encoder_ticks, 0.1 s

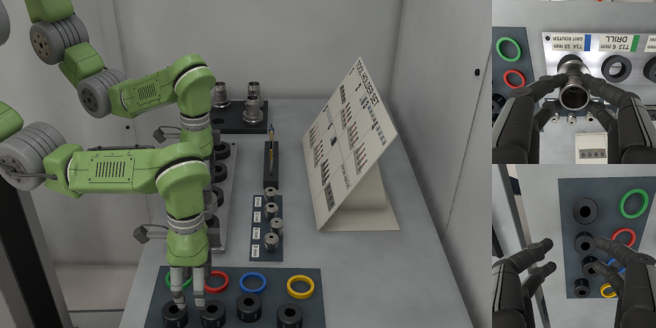R joints 24 -27 77 55 48 -132 -63, 430 -356 120, 0 0 -100, 6 100 0, 52, tips 18 -34 147, 18 34 147, -18 34 147, -18 -34 147. L joints -38 5 36 77 106 163 50, 427 -74 146, 0 1 -100, 8 100 1, 14, tips 19 15 146, 18 -15 146, -18 -16 146, -18 17 146. Torso joints 824. Base. Camera 532 -1003 812, 0 83 -55, 100 -1 -3
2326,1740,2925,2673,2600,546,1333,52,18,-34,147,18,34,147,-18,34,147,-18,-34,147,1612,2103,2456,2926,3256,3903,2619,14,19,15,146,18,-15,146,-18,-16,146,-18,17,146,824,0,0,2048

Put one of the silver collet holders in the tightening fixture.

2326,1737,2926,2675,2600,546,1334,52,18,-35,146,18,34,147,-18,34,147,-18,-34,147,1605,2118,2429,2939,3271,3891,2640,0,18,6,142,19,0,140,-17,0,139,-17,0,139,824,0,0,2048
